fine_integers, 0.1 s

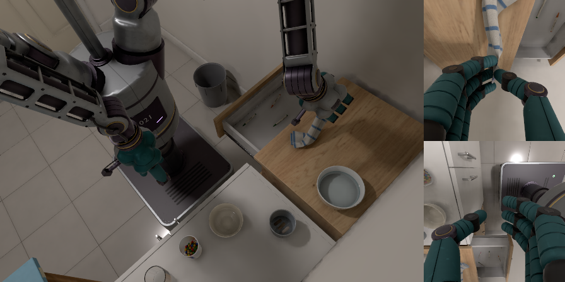R 387 -113 311, -1 1 -100, -100 0 1, 35, tips 0 -33 232, 37 31 234, 0 30 234, -37 31 234. L 627 502 310, 0 55 -84, -100 0 0, 0, tips 0 14 230, 37 -6 233, 0 -14 236, -37 -7 232. Camera 924 -135 1220, -46 22 -86, 65 74 -15
38719,-11330,31067,-22216,22185,266,3537,0,-3346,23190,3685,3090,23427,0,3021,23411,-3685,3079,23434,62709,50195,30992,-18911,18933,5688,0,0,1364,23041,3685,-580,23265,0,-1401,23570,-3685,-709,23246

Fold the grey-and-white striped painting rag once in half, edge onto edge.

38686,-11321,31081,-22210,22194,242,3553,0,-3331,23182,3685,3100,23421,0,3030,23405,-3685,3057,23412,62325,52696,29405,-19651,19697,4498,0,0,662,22747,3685,-578,23260,0,-581,23235,-3685,-737,23261
